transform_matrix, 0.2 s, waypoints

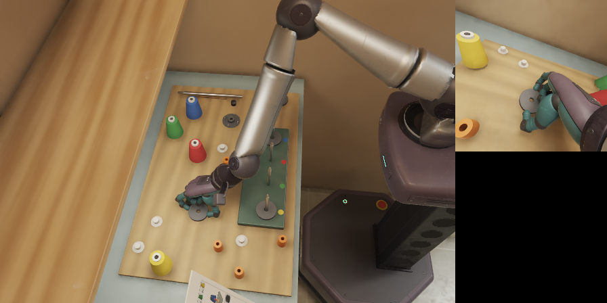R 604 174 809, 5 31 -95, 98 -17 0, 33, tips 17 14 109, 16 79 110, 6 43 72, -10 40 64, -22 39 58. Base. Camera 420 578 1758, 11 -54 -83, -99 -13 -5
matrix: 0.167 0.985 0.052 0.604 0.935 -0.174 0.308 0.174 0.313 -0.003 -0.950 0.809; gripper: 0.033; thumb: 0.017 0.014 0.109; index: 0.016 0.079 0.110; middle: 0.006 0.043 0.072; ring: -0.010 0.040 0.064; little: -0.022 0.039 0.058
base: 0.000 0.000 0.000

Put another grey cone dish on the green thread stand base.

matrix: 0.166 0.985 0.054 0.603 0.936 -0.175 0.305 0.174 0.310 0.000 -0.951 0.809; gripper: 0.018; thumb: 0.016 0.020 0.109; index: 0.017 0.073 0.108; middle: 0.006 0.043 0.069; ring: -0.010 0.040 0.061; little: -0.020 0.039 0.056
